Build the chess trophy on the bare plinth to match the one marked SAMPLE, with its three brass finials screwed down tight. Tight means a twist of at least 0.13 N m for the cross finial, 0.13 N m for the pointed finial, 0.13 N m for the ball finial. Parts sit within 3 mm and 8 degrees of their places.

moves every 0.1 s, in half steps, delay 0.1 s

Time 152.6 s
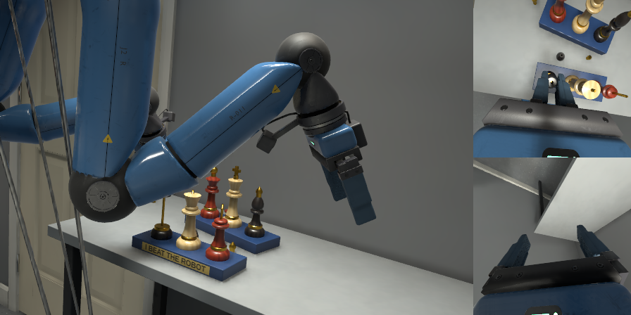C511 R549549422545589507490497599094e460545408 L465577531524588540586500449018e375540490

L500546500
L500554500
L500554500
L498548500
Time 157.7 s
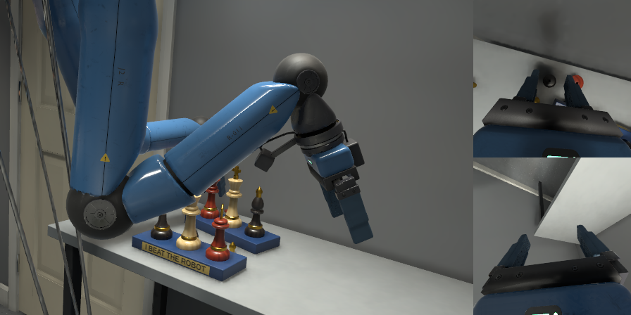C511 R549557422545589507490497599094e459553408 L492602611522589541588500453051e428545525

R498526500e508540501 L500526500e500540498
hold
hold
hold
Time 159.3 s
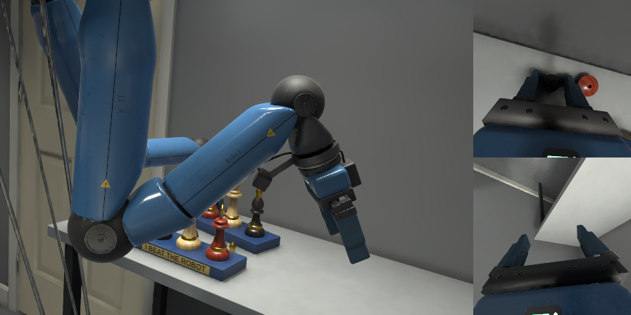C511 R549563422545589507490497599094e460560408 L492615611522588542588500453050e428553525

L500500500500500500464
hold
hold
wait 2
L498488498
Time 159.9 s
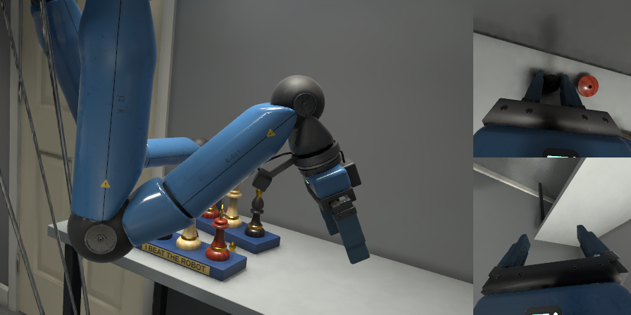C511 R549563422545589507490497599094e460560408 L492615611522588542588500453035e428552525

L498474498
L498452498
L493432495
L479420481
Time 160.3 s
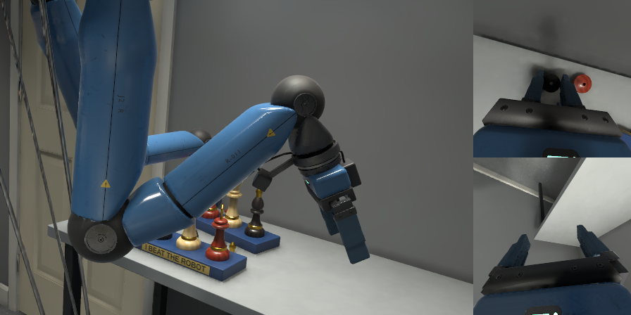C511 R549563422545589507490497599094e460560408 L491605610522588542588500453035e427553524

L463418467
L451426452
L443438441500502500500
L442448431
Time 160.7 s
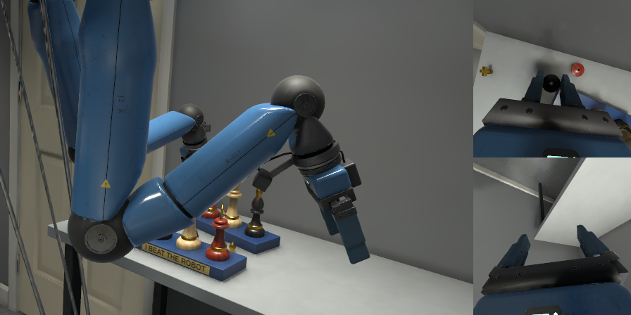C511 R549563422545589507490497599094e460560408 L481588600523588542588500452035e419557515

L443454425
L448462418498502502500
L454468413
L459472409498502500500
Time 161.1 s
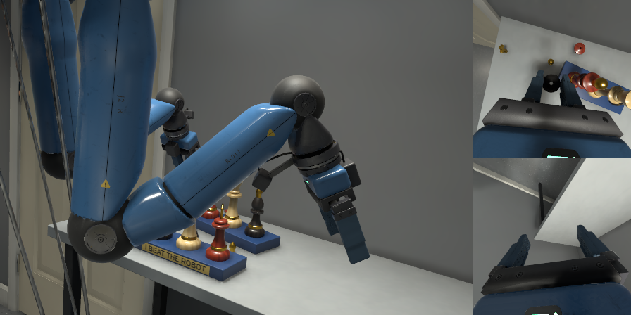C511 R549563422545589507490497599094e460560408 L471580585523588542587500452035e412559505

L465476404
L472480401500502500500
L482484398
L490490396498502500500
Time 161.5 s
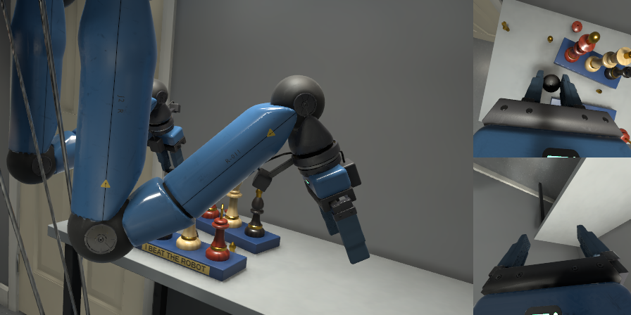C511 R549563422545589507490497599094e460560408 L464575564524588542587500450035e400560492

L496494396
L503498405498502500500
L508504414
L511510430
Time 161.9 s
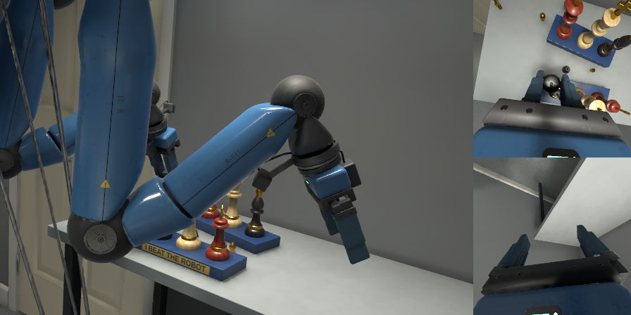C511 R549563422545589507490497599094e460560408 L464573540524588541586500450035e384557488

L509516448500502500500
L506518469
L504516485
L501510496
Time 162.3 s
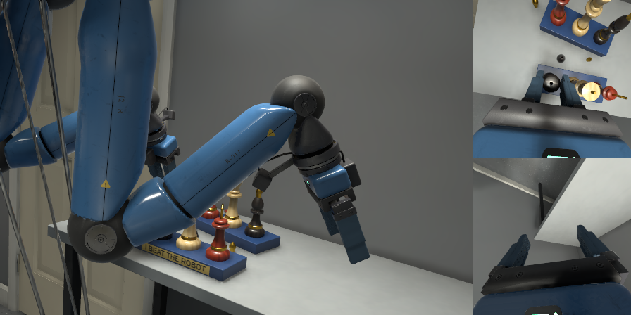C511 R549563422545589507490497599094e460560408 L465576532524588541586501449035e380556491

hold
L500502500
hold
hold
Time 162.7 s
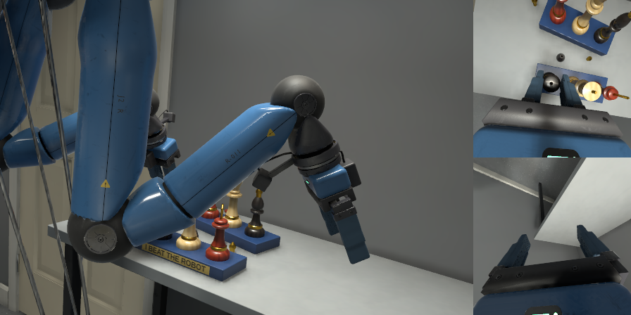C511 R549563422545589507490497599094e460560408 L465577532524588541586500449035e379556491

hold
L500504498
L500506498
L500508500
L500508500
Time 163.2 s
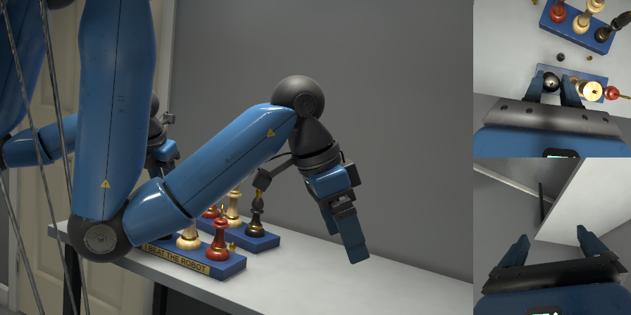C511 R549563422545589507490497599094e460560408 L465579532524588541586500449035e379556491

L500508500
L500506500
hold
hold
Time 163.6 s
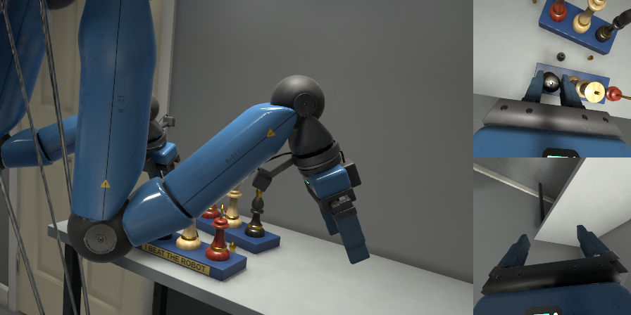C511 R549563422545589507490497599094e460560408 L465580532524588541586500449035e378556491

hold
L500508500
L500518500
L500530500
L500540500
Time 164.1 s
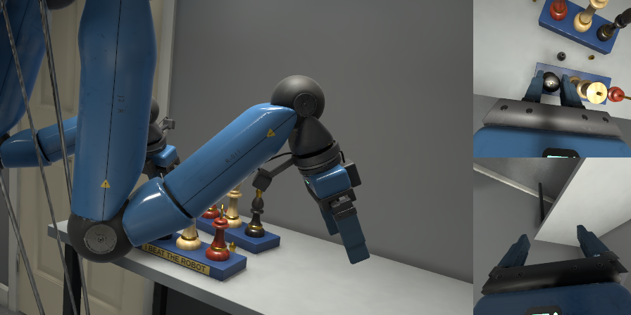C511 R549563422545589507490497599094e460560408 L465582532524588541586500449035e377556491

L500542500
L500534500
L500524500
L500514500500500500513
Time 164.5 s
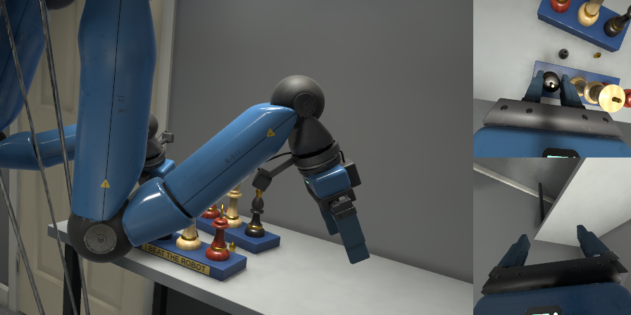C511 R549563422545589507490497599094e460560408 L465591532524588541586500449035e375555490

L500506498
hold
L500500500
hold
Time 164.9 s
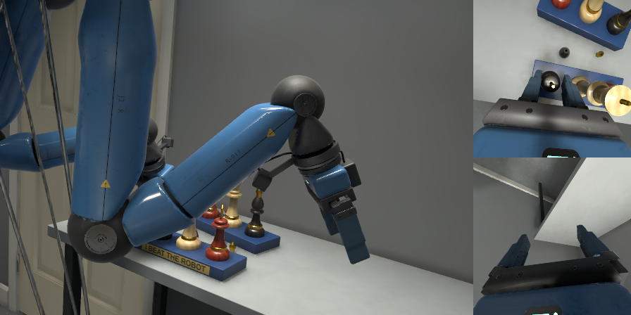C511 R549563422545589507490497599094e460560408 L465593532524588541586500449048e374555490

hold
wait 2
L500488500
L500472500
L500454500
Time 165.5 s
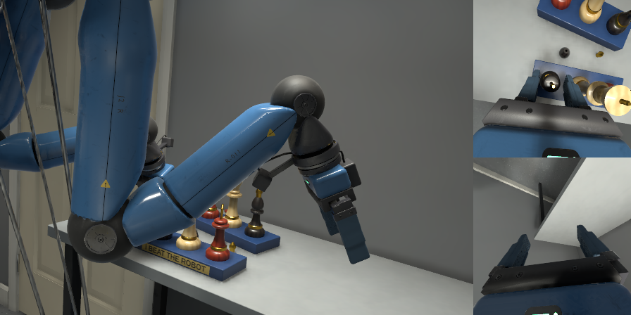C511 R549563422545589507490497599094e460560408 L465591532524588541586500449048e375555490

L498440502
L494440513498496500500
L488448530498494500500
L480460557496488503500
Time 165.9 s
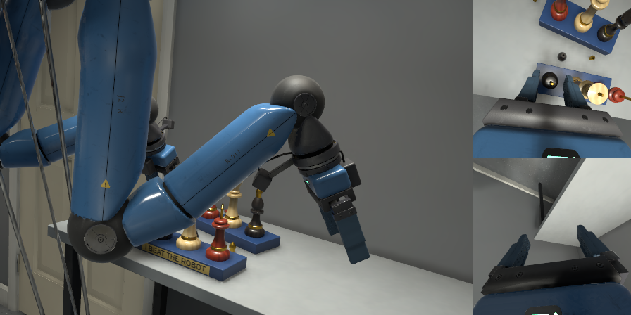C511 R549563422545589507490497599094e460560408 L465580533524588541586500450048e378556490

L473470582496482503500
L475480596496478503500
L478490604494474503500
L486500607494472503500
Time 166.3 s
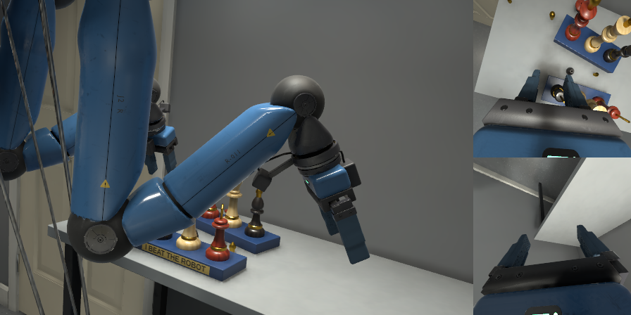C511 R549563422545589507490497599094e460560408 L459573552517590540593499463048e395559489

L497506607494470503509
L510512604492470503500
L524516600492468503500
L541522591492466503500
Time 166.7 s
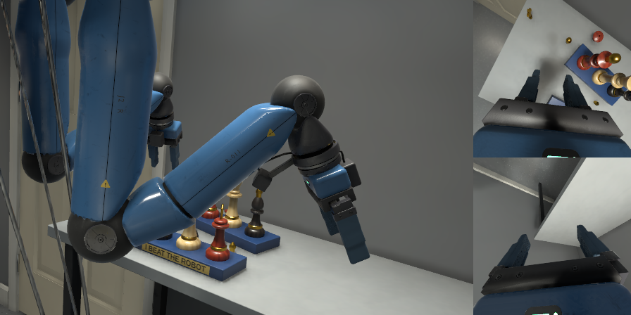C511 R549563422545589507490497599094e460560408 L459575575506593537599499484048e411560504

L556526583492468501500
L570532571494468501500
R500500500 L579536560494470499500
L585538547494472499500
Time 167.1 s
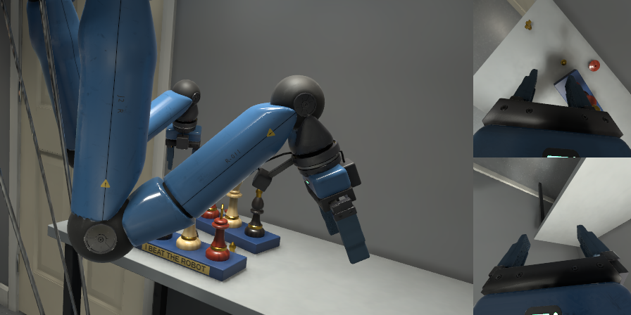C511 R549563422545589507490497599094e460560408 L470580591498595532600501506057e423556517

L590540538494474499500
L593546530496476499500
L594550521495478497500
L585554515495482497500
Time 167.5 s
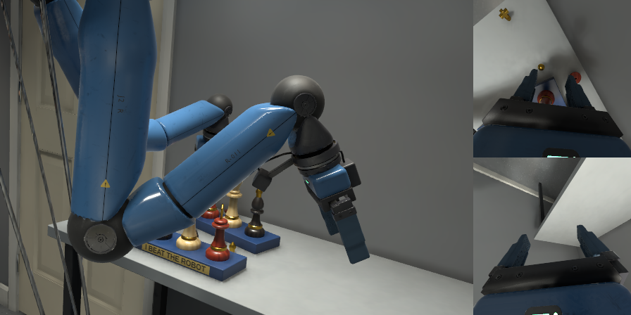C511 R549563422545589507490497599094e460560408 L491590601491596526596501528057e441545532

L572556508497486496500
L553552503500490498500
L534546501500494498500
L518536500
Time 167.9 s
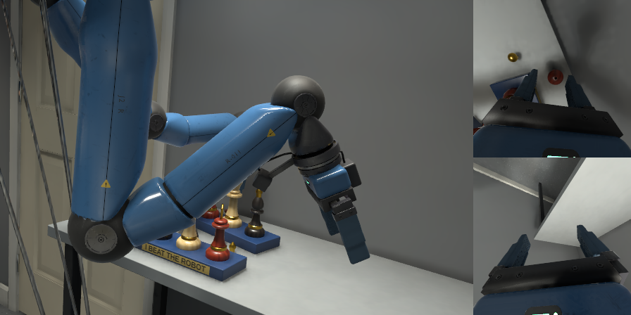C511 R549563422545589507490497599094e460560408 L504601603490597523593501537057e450538537

L508524497
hold
hold
hold
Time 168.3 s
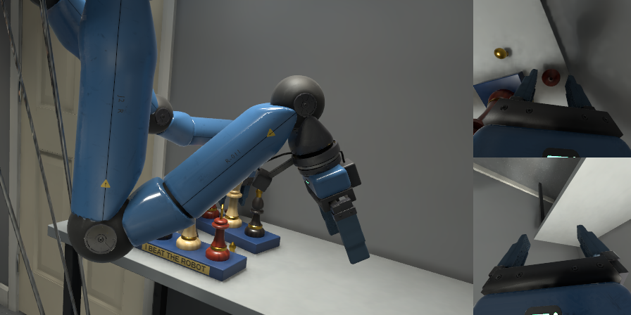C511 R549563422545589507490497599094e460560408 L506606603491597523593500538057e452535538

L500510498
L499518496
L499526496
L500530498
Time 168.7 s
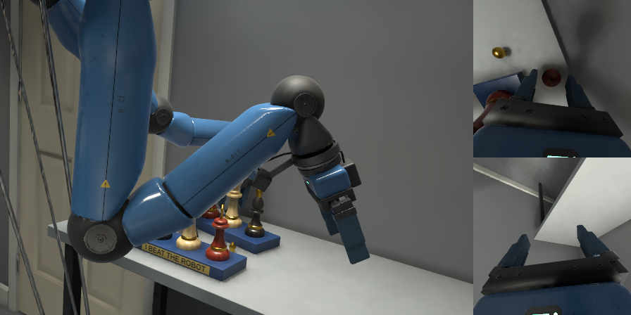C511 R549563422545589507490497599094e460560408 L506609603491597523593500538057e453535538

L500524500
L500514500500500500460
L500506500500500500460
L500504500500500500460
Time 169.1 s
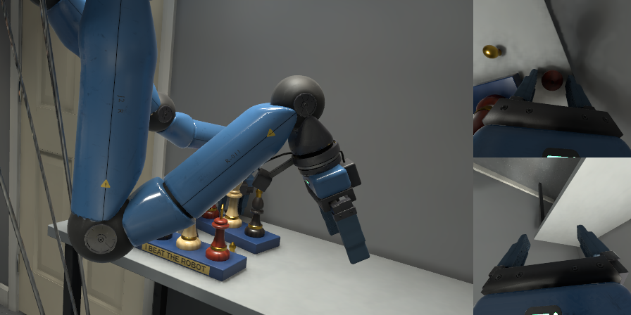C511 R549563422545589507490497599094e460560408 L506613603490597523593500538057e454533539

hold
hold
hold
hold
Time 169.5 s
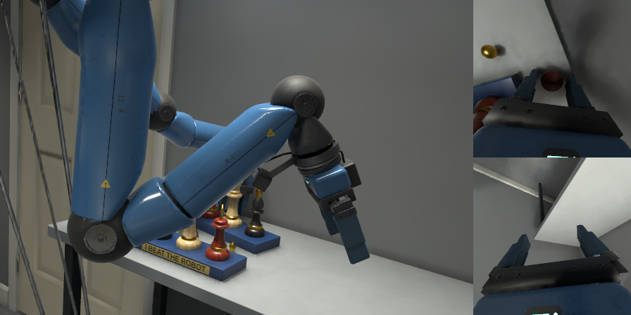C511 R549563422545589507490497599094e460560408 L506614603490597523593500538056e454533540

L500500500500500500460
L500500500500500500490
L500500500500500500490
L500500500500500500490
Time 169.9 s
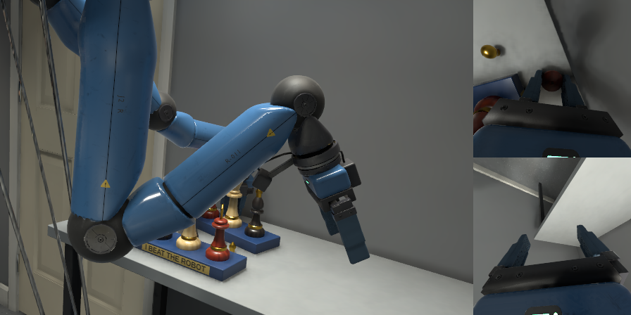C511 R549563422545589507490497599094e460560408 L506614603491597523593500538040e454533540

hold
L500498498
R500492500e500492500 L500490498e498494498
R500476500e500478500 L500478500e500478500
R500462500e502464500 L500462502e500464500
R498452500e506460501 L500450500e498462498
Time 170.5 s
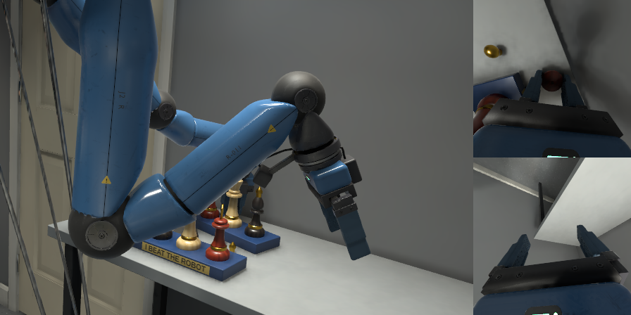C511 R549560422545589507490497599094e460556408 L506611603490597523593500538040e454529539

R498448498e508460501 L498448498e495464497
R500456498e504460501 L498456498e498462498
R500460500e500460500 L500458500e500460500
R500462500e498460500 L500460502e502458502
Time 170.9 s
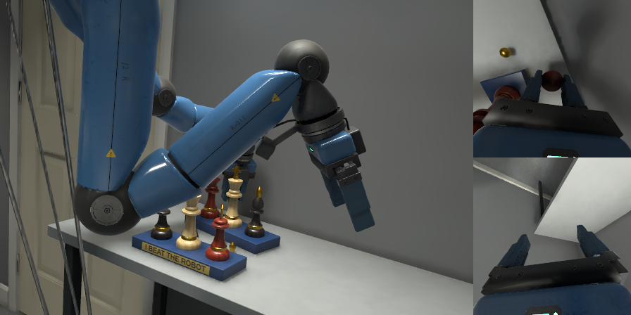C511 R549549422545589507490497599094e461547408 L506600602490597523593500538040e453521539

R500462500e498460500 L500460500e500458502
R500462500e498460500 L500460500e500458500
R500460500e500460500 L500460500e500458500
R500466500e494460499 L500468500e502456502
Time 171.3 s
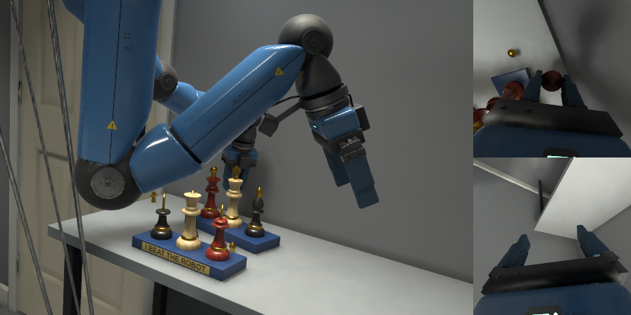C511 R549541422545589507490497599094e461538408 L506591603490597523593500538040e453511539

R500480500e490468497 L500480500e505464503
hold
hold
hold
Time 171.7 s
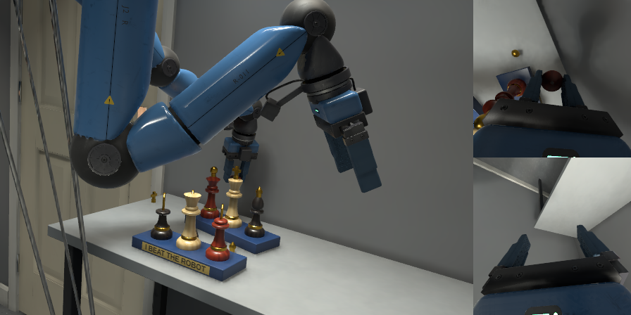C511 R549537422545589507490497599094e460534408 L506588603491597523593500538040e454507540

R500498500
hold
L500492498
L500480498
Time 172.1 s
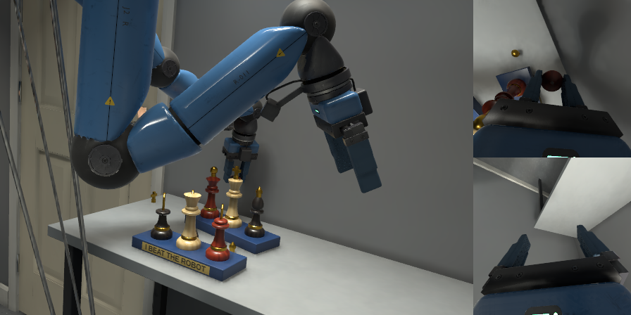C511 R549537422545589507490497599094e460534408 L506588603490597523593500538040e454507540

L499462494500502500500
L498438486500504500500
L498426468500510500500
L497420446500516500500
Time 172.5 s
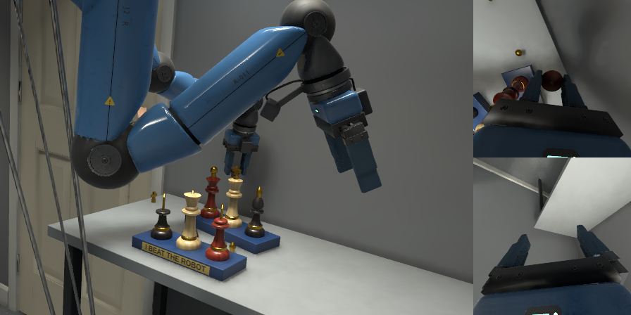C511 R549537423545589507490497599094e460534408 L506579601491597523593500536040e451511536

L494428424498522502500
L492442410498526502500
L493458402500528500500
L492472396500530500500
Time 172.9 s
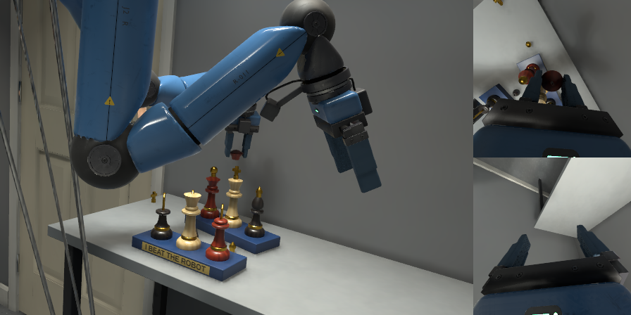C511 R549537422545589507490497599094e460534408 L505563583496597524598500518040e442522522

L492484394498532502500
L493492392498532502500
L493498392498532500500
L493504392498534500500
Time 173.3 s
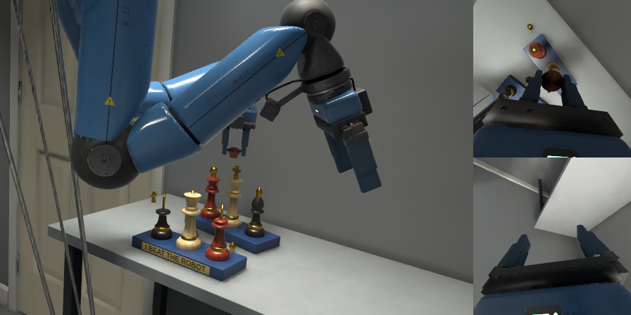C511 R549537422545589507490497599094e460534408 L504559560502597525600500494040e433528510

L493510392498534500500
L493514390498532500500
L493518392500532500500
L494522394500532500500
